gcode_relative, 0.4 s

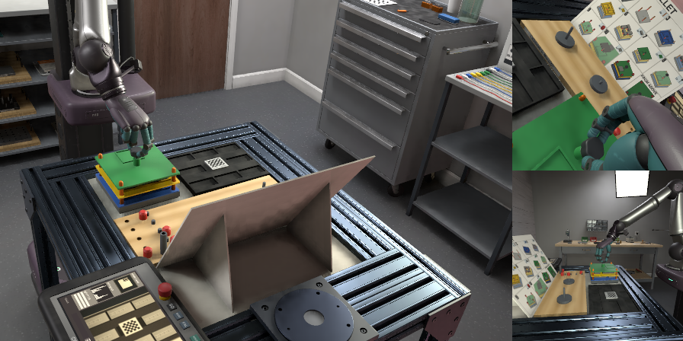R 518 -40 967, 1 -2 -100, 92 40 0, 21, tips 16 28 124, 23 63 125, 7 64 125, -10 43 56, -22 42 51. Base. Camera 1597 -443 1643, -69 49 -53, 53 84 9

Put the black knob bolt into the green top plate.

G91 G1 X-0.4 Y0.0 Z-3.5 A0.0 B0.0 C-0.5 S5.6
M100 (thumb) -0.9 0.1 -0.5
M100 (index) 1.3 1.9 0.0
M100 (middle) -0.3 -0.3 -1.4
